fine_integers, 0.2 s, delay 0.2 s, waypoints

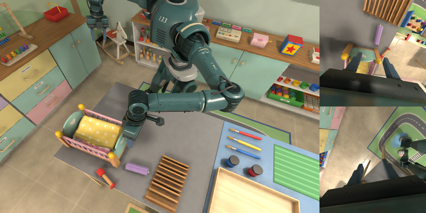R 415 -210 280, 18 1 -98, -98 -8 -18, 55. L 416 474 241, 17 4 -98, 64 75 14, 61. Base. Camera 450 767 846, -25 -53 -81, -92 39 4
41517,-21023,27995,-22112,20420,-1869,5513,41610,47387,24104,10481,27985,1477,6110,0,0,0

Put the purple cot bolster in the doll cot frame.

41530,-21058,27961,-22116,20424,-1877,5512,39824,48818,24103,9880,28266,1552,6110,-172,254,-368
